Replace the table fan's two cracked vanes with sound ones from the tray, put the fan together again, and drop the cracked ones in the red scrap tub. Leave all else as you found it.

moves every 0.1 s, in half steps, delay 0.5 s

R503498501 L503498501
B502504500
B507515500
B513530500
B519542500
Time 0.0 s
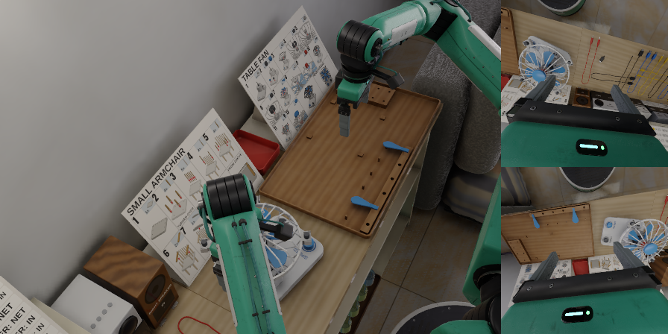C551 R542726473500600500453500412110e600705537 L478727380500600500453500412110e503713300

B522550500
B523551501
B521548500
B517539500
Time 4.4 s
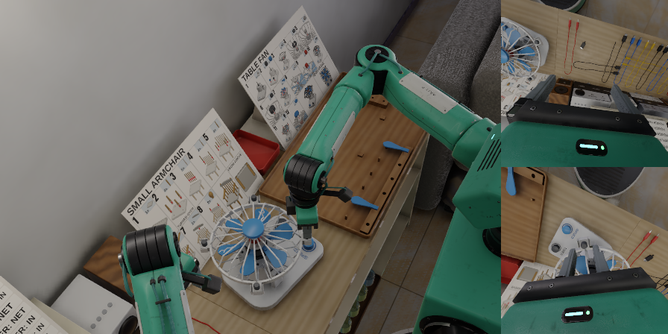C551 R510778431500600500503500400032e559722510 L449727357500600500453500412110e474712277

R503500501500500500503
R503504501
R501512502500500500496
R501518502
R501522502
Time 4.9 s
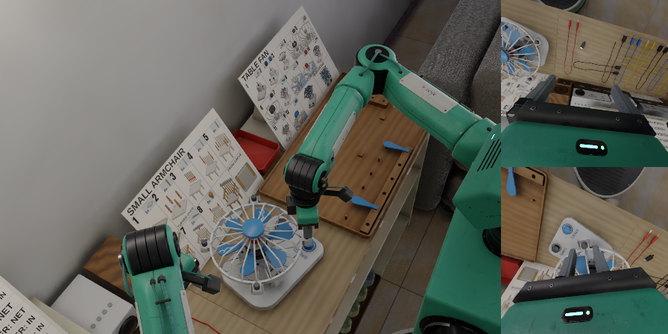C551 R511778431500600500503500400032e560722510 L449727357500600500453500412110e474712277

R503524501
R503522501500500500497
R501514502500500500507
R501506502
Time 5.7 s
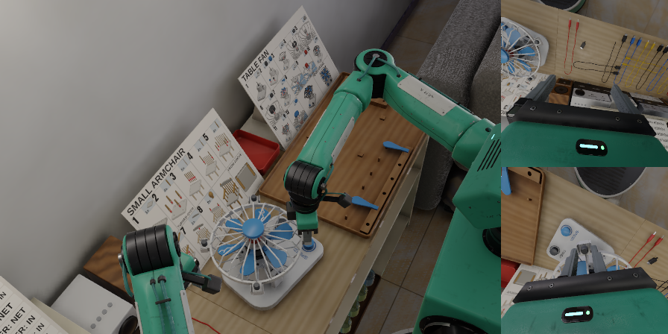C551 R510785431500600500503500400027e559726510 L449727357500600500453500412110e474712277

hold
R503498501498500501495
R502500499
hold
hold
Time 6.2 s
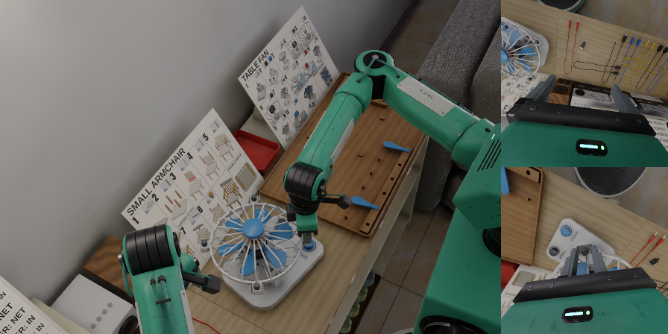C551 R510785431500600500503500400027e559726510 L449727357500600500453500412110e474712277

R503498501500500500478
hold
hold
hold
hold
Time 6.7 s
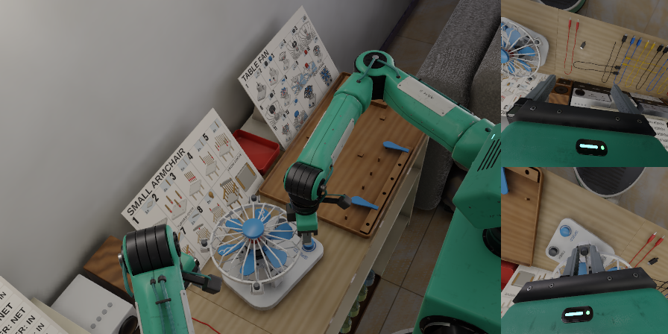C551 R510786431500600499503499400022e559726510 L449727357500600500453500412110e474712277

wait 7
R503496501
R503494501
R503492501
R503490501
hold
R503490501
hold
hold
hold
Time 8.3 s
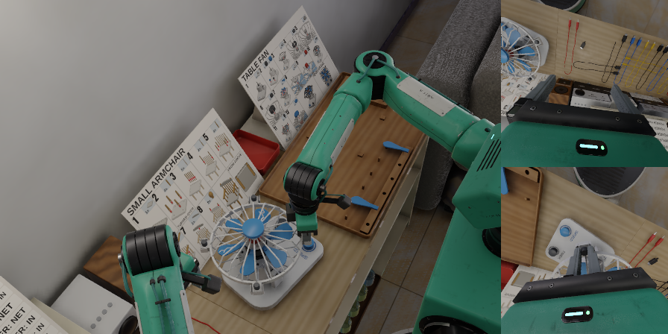C551 R510785431500600499503499400013e559726510 L449728357500600500453500412110e474712277

R503490501
R503488501
R503484501
R503484501
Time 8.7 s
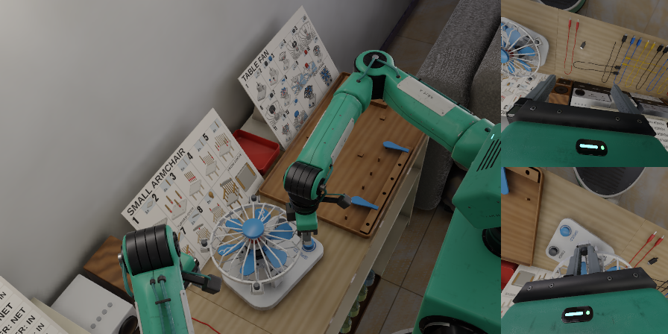C551 R510785431500600499503499400013e559726510 L449727357500600500453500412110e474712277

R503480501
R504478502
R503478501
R504478500
R503480501e498484497
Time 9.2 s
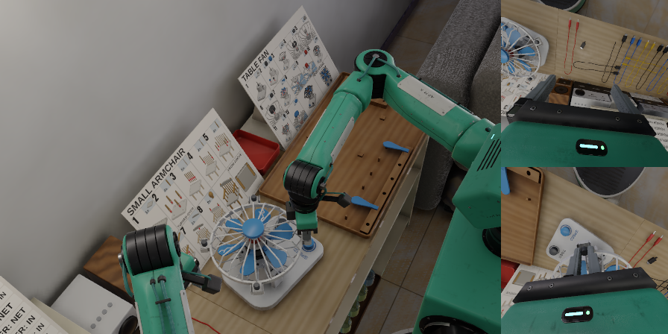C551 R510783431500600499503499400013e559725510 L449727357500600500453500412110e474712277

R503484501
R503488501
hold
R503496501
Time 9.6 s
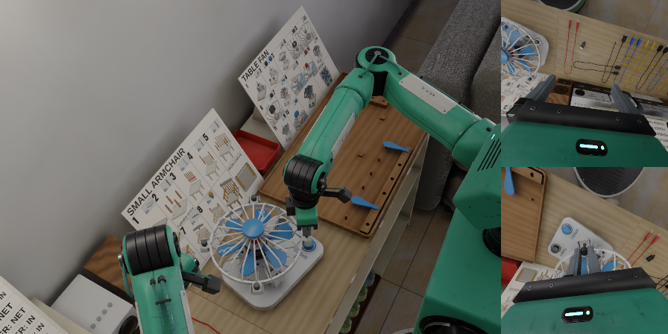C551 R510779431500600499503499400013e560723510 L449727357500600500453500412110e474712277

hold
hold
R508498509501502502500
R515498522501506502500
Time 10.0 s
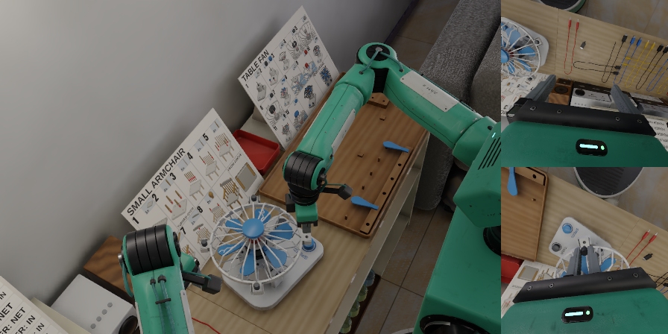C551 R510776431500600499503499400013e560720510 L449728357500600500453500412110e474712276

R522498538500510500500
R528498553500514500500
R537498569500520500500
R545498583500524500500
R547498591500526500500
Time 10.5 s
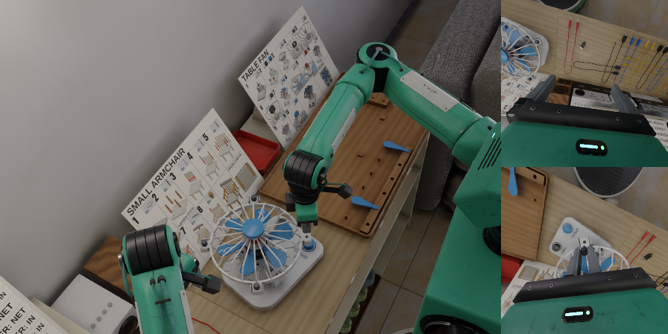C551 R511776432500600500502500400013e562720512 L449727357500600500453500412110e474712277

R547500591502526499500e598502543
R546502589501528497500
R545504587499530498500
R543506584500532500500
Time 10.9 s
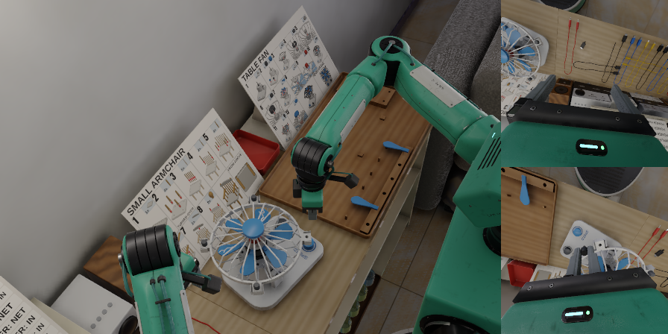C551 R516775442499600500492500400013e571721518 L449727357500600500453500412110e474712277

R543510584503532501500
R542514582502534499500e585506512
R539516581500534500500
R539516584500534500500
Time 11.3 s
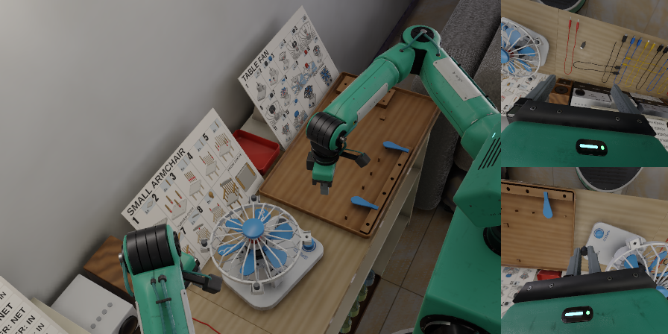C551 R526776464500600499470499405013e597723528 L449727357500600500453500412110e474712277

R541518585500534500500
R540518583502534499500
R540518583502534499500
R541516580502534499500e562502492
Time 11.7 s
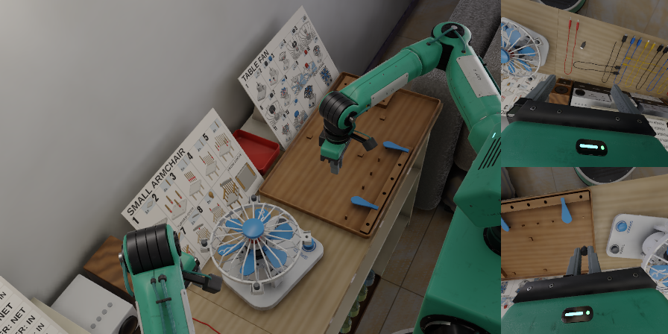C551 R535779482500600500447500415013e616725531 L449727357500600500453500412110e474712277

R542516582501534502500
R539516581501534502500
R542518582500534500500
R540516583502534499500
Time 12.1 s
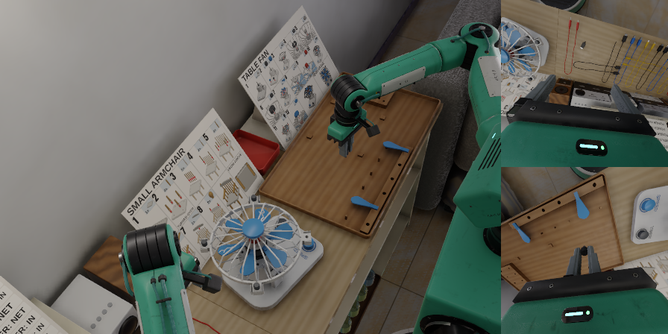C551 R543783500500600500428500431013e633728531 L449727357500600500453500412110e474712277

R540516583502534499500
R539516581502534499500
R538516579501534502500
R537516578501534502500
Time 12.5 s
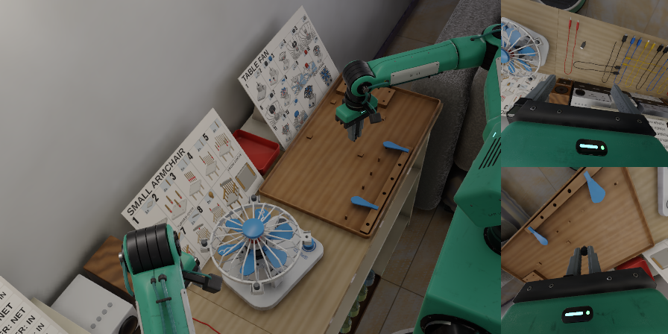C551 R551787517500600499413499451013e646729528 L449727357500600500453500412110e474712277

R538516579502534499500
R538514579502534499500
R538516582500534500500
R538516582501534502500
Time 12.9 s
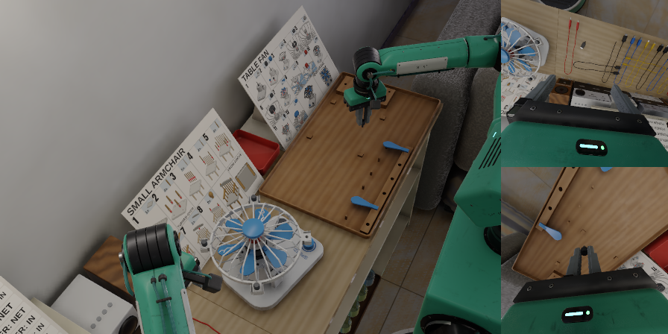C551 R560791535500600500403500474013e653730526 L449727357500600500453500412110e474712277

R539516581503534501500
R539516581502534499500
R538514579502534499500
R538516579502534499500
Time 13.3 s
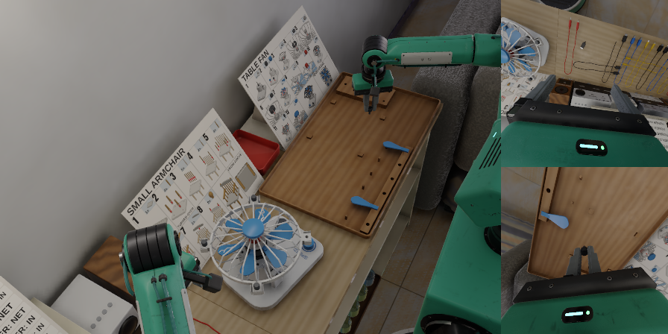C551 R568794552500600500400500499013e657730525 L449727357500600500453500412110e474712277

R540518578500532500500e482498508
R534530568501528502500
R527542551503520501500
R517552530502510499500
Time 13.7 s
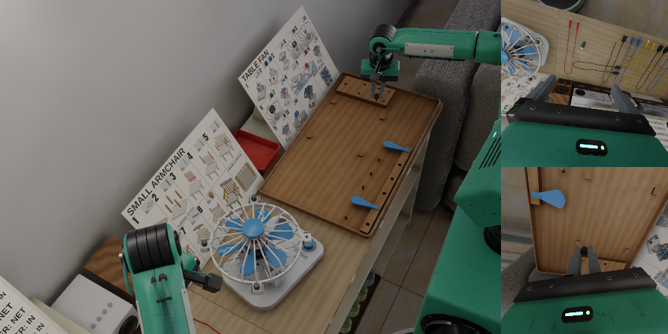C551 R576798570500600500403500524013e656731525 L449727357500600500453500412110e474712277

R511552515
R505542504
R505528501
R503512501
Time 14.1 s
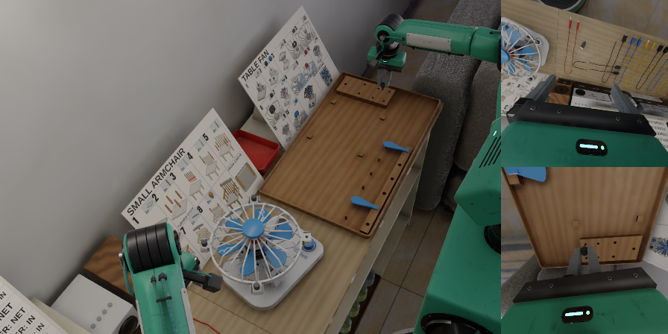C551 R583804586499600499411500545013e652731526 L449727357500600500453500412110e474712276

hold
hold
hold
hold
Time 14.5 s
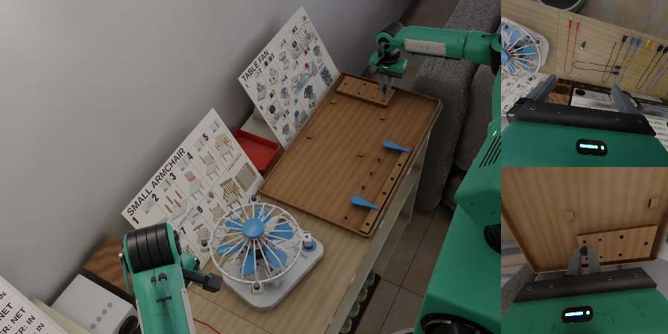C551 R585815589500600500412500547013e649733527 L449727357500600500453500412110e474712276

hold
R499496494
hold
R500496496
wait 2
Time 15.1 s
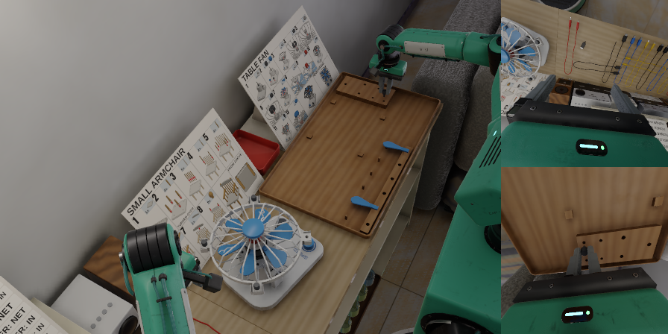C551 R585816590500600500412500547013e649733527 L449727357500600500453500412110e474712276

R501500497
R502502499
R502506499
R503510498
R503516498
R502518499
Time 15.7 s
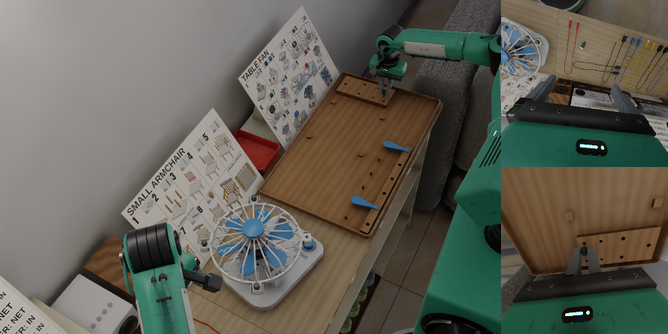C551 R585816589500600500412500547013e649733527 L449727357500600500453500412110e474712276

R501518497
R501516497
R502516499
R502512499
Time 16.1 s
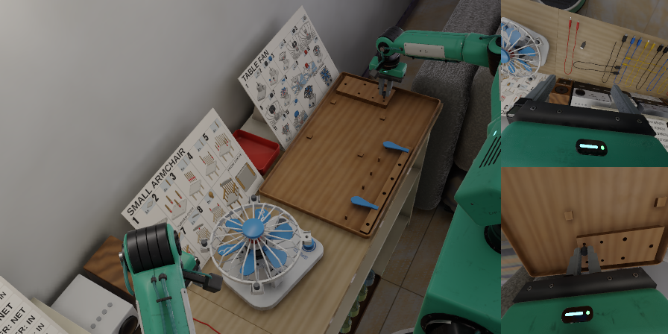C551 R585819589500600500412500547013e649734527 L449727357500600500453500412110e474712276

R501508497
R501504497e492496502
hold
hold
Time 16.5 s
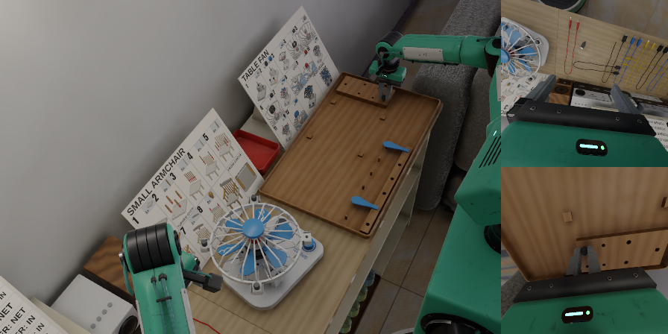C551 R585823589500600500412500547013e647735528 L449727357500600500453500412110e474712276

hold
R499496498500500500515
R499496498500500500514
hold
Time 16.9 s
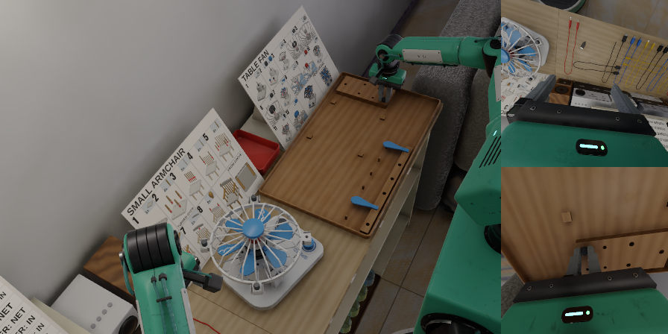C551 R586825590500600500412500547013e647735528 L449727357500600500453500412110e474712276

hold
hold
hold
hold
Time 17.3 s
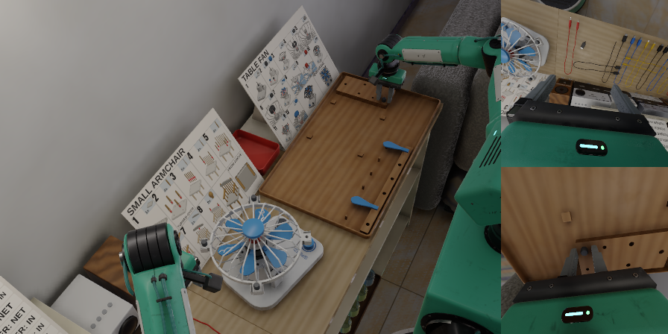C551 R585825590500600500412500547027e646735528 L449727357500600500453500412110e474712276

hold
R501488497e506508499 Le497508506
R501474497
R502454496
R500440496
R490436483500498500500
R474436466500496500500
R455446450500494500500
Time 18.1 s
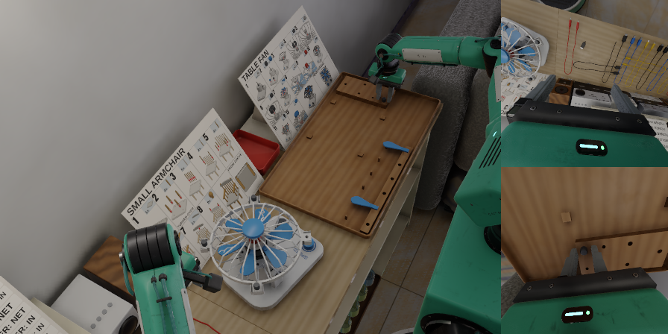C551 R585823589500600500412500547027e648736527 L449728357500600500453500412110e474713277

R441460432500490500500
R431466424500490500500
R432468421500490500500
R433468423500490500500
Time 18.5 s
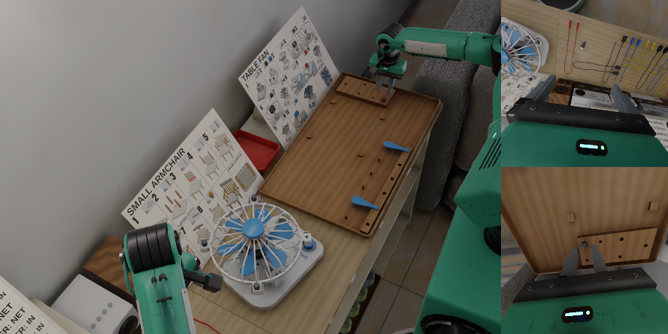C551 R583810586500600500411500546027e651733526 L449727357500600500453500412110e474713277

R435468422500488500500
R434470425500490500500e465494511
R433470423498490501500
R433468423498490501500
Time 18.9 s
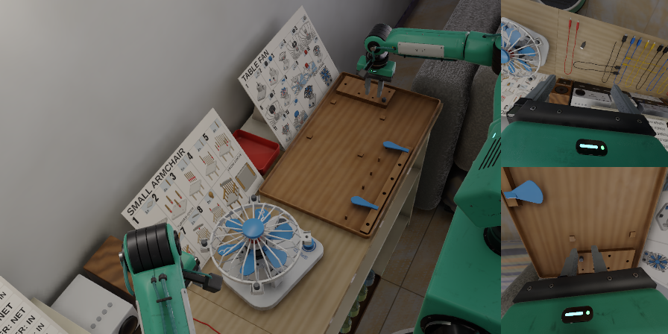C551 R571803574500600500409500541027e651732527 L449727357500600500453500412110e474713277

R435468422500488500500
R435466422500488500500
R436468424500490500500e443490509 Le499502503
R436468424498490501500
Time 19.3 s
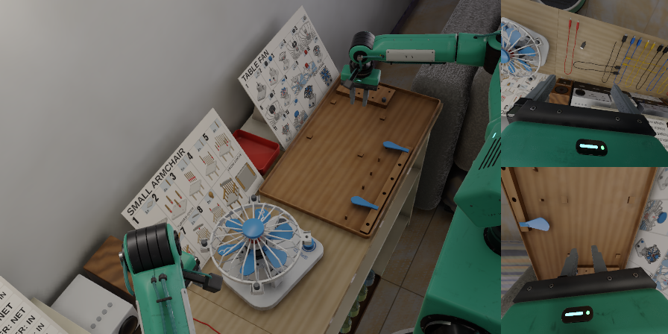C551 R555796556500600501405500533027e644731529 L449727357500600500453500412110e474712277

R434468425498490501500
R433468423500490500500
R435468422500490500500
R435466422500490500500e421488499
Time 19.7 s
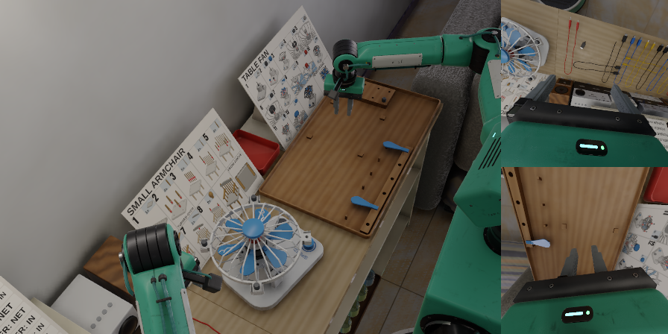C551 R541790540500600501403500525027e634731530 L449727357500600500453500412110e474712277

R436468424500490500500
R436468424500488500500
R436468424498488501500e417484487
R436468424498490501500
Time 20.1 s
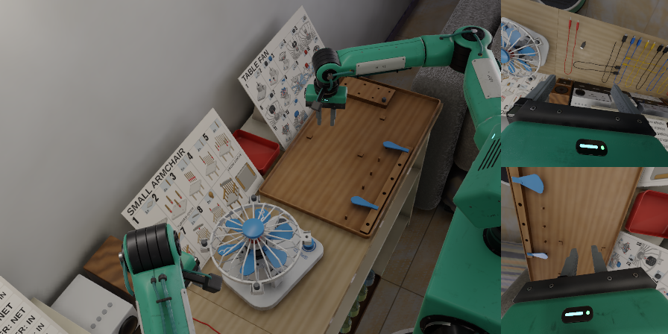C551 R527783524500600500402500517027e620729531 L449727357500600500453500412110e474712277

R436468424500490500500
R436468424500490500500
R434468425501490502500
R435472422501490502500
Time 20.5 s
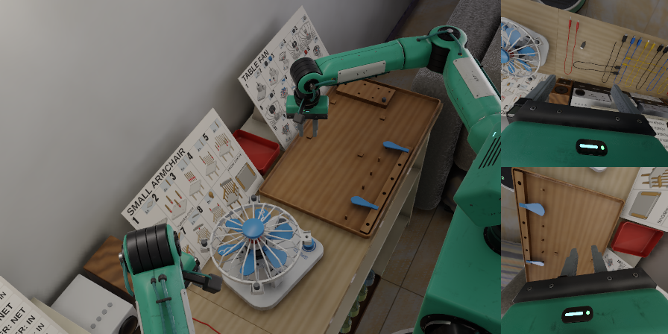C551 R513777508500600500400500509027e603726530 L449727357500600500453500412110e474712277

R437478421500490500500e415482461
R438488420
R441496421498496501500
R445508419
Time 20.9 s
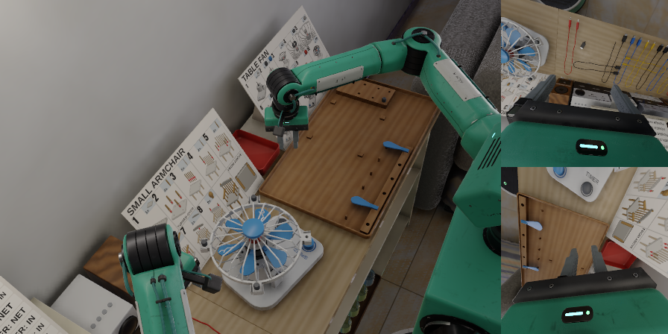C551 R498770492500600500400500502027e585723525 L449727357500600500453500412110e474712277

R451516422
R467528445501500502500
R484536472
R498536492
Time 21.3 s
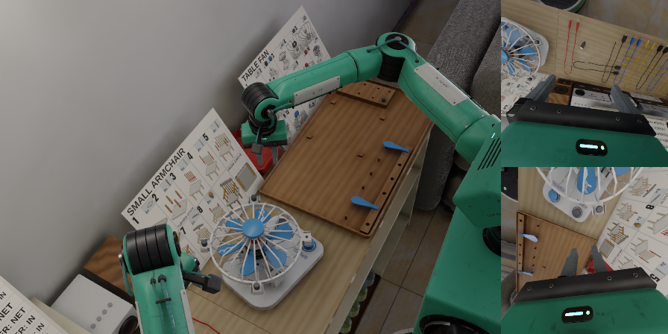C551 R486768477501600500400501497027e572720518 L449727357500600500453500412110e474712277

R503526501
R504514502
hold
hold
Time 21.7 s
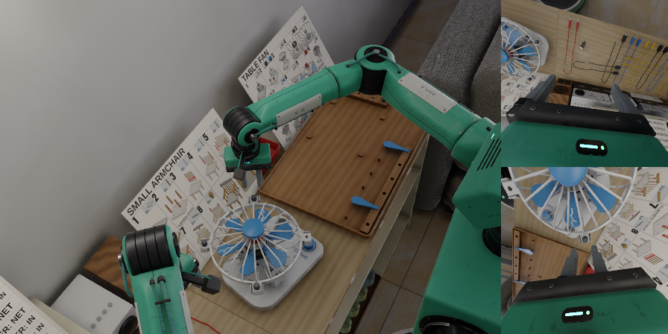C551 R476774462500600500400500497027e558722509 L449728357500600500453500412110e474712277

hold
hold
hold
R504498502
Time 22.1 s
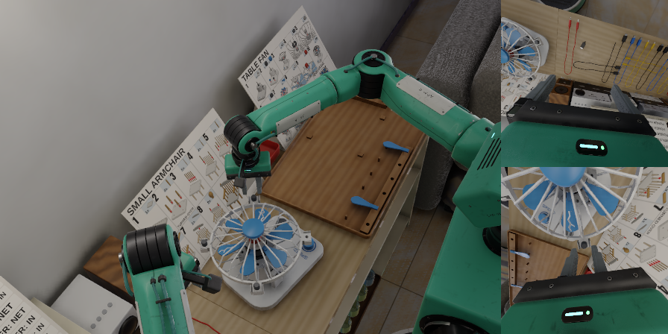C551 R476777462500600500400500497027e558724509 L449727357500600500453500412110e474712277

R505500504
hold
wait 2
R503502501
R504508502
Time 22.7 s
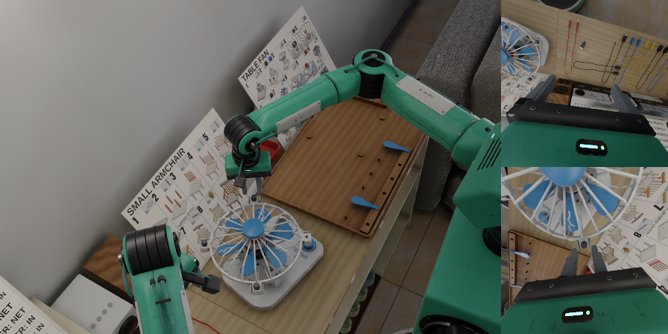C551 R477777463500600500400500497027e558724509 L449727357500600500453500412110e474712277

R505516501
R504522500
R503526501
R503524501
R503518501
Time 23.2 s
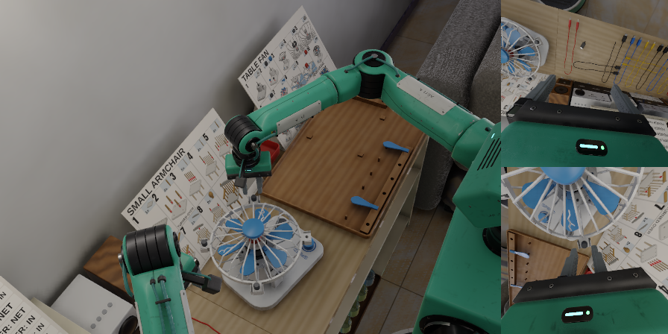C551 R477779463500600500400500497027e558725509 L449727357500600500453500412110e474712277

R503512501
hold
hold
hold
